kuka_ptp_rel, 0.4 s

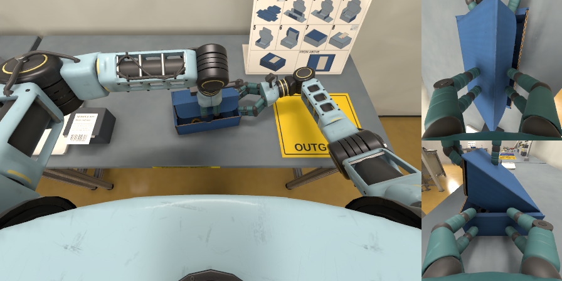R joints 37 23 -31 51 106 -89 -12, 500 -107 882, -17 93 -33, 98 18 0, 50, tips 19 -33 131, 19 33 131, -19 33 131, -19 -33 131. L joints 76 19 -89 104 56 -91 96, 458 12 950, 34 6 -94, -92 -17 -34, 42, tips 19 31 130, 19 -27 130, -19 -27 130, -19 32 131. Torso joints 742. Base. Head 0 66. Camera 111 0 1419, 41 0 -91, 0 -100 0

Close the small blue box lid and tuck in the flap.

R: PTP_REL {A1 -0.04, A2 0.03, A3 0.01, A4 0.08, A5 0.01, A6 0.01, A7 0.03}
R: GRIP(49.2)
L: PTP_REL {A1 -0.15, A2 0.05, A3 -0.25, A4 0.52, A5 -0.69, A6 0.01, A7 0.51}
L: GRIP(26.7)
L: SET_middle({middle_x 0.0, middle_y 1.0, middle_z 0.0})
